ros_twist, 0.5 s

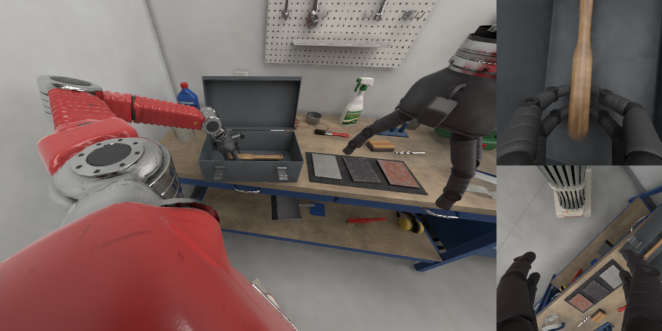R 391 78 347, 0 0 -100, 0 100 0, 126, tips 18 -74 147, 18 74 147, -18 74 147, -18 -74 147. L 361 560 38, 40 -1 -92, -53 -82 -22, 28, tips 18 23 146, 18 -21 147, -18 -18 146, -18 20 147. Camera 67 66 550, 42 57 -71, 81 -59 0

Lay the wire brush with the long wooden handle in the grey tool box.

right_twist: {linear: {x: 0.000, y: 0.000, z: 0.000}, angular: {x: 0.00, y: 0.00, z: 0.00}}
right_gripper: {position: 0.126}
right_thumb: {thumb_x: 0.000, thumb_y: 0.000, thumb_z: 0.000}
right_index: {index_x: 0.000, index_y: 0.000, index_z: 0.000}
right_middle: {middle_x: 0.000, middle_y: 0.000, middle_z: 0.000}
right_ring: {ring_x: 0.000, ring_y: 0.000, ring_z: 0.000}
left_twist: {linear: {x: 0.001, y: 0.002, z: 0.093}, angular: {x: 0.00, y: 0.00, z: 0.00}}
left_gripper: {position: 0.050}
left_thumb: {thumb_x: 0.000, thumb_y: 0.026, thumb_z: 0.001}
left_index: {index_x: 0.000, index_y: -0.027, index_z: 0.000}
left_middle: {middle_x: 0.000, middle_y: -0.035, middle_z: 0.004}
left_ring: {ring_x: 0.000, ring_y: 0.030, ring_z: 0.000}
